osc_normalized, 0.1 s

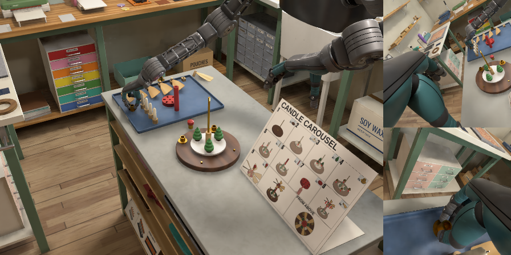R 569 -447 32, 3 -3 -100, 71 -71 4, 13, tips 15 32 124, 23 60 125, 6 60 125, -10 40 63. L 400 344 461, 7 -16 -98, -40 90 -18, 96, tips 15 12 123, 21 -106 124, 4 -106 125, -13 -107 122. Base. Camera 1013 968 956, -38 -72 -58, -88 47 -1

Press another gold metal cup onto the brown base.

[-0.012, 0.008, 0.111, 0.000, 0.000, 0.000, 1.00, 0.000, 0.000, 0.000, 0.000, 0.000, 0.000, 0.000, 0.000, 0.000, 0.000, 0.000, -0.006, 0.000, 0.000, 0.000, 0.000, 0.000, 0.000, -1.00, 0.000, 0.000, 0.000, 0.000, 0.000, 0.000, 0.000, 0.000, 0.000, 0.000, 0.000, 0.000, 0.000, 0.000, 0.000]
